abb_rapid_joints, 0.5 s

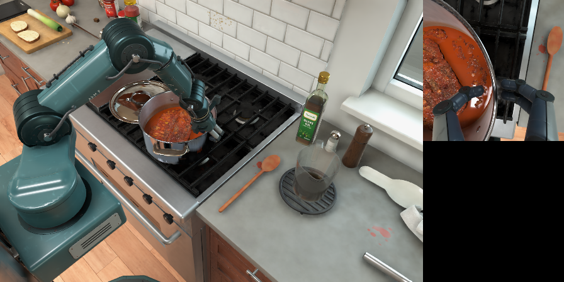R joints -58 76 54 98 38 15 27, 539 27 127, 32 6 -95, 18 -98 0, 24, tips 0 -21 109, 10 17 109, -10 17 109. Torso joints 905. Camera 20 -489 900, 48 47 -74, 69 -72 0
MoveAbsJ [-57.7,75.6,53.6,98.0,37.7,14.7,26.5], vmax, fine, tool0;
g_MoveTo 23.6;
Set_thumb [0.0,-21.2,108.6];
Set_index [9.7,16.8,109.0];
Set_middle [-9.7,16.7,109.0];
Set_torso [905.2];

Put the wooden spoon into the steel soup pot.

g_MoveTo 7.7;
Set_thumb [0.0,-13.7,108.2];
Set_index [9.7,7.6,109.0];
Set_middle [-9.7,7.4,109.1];
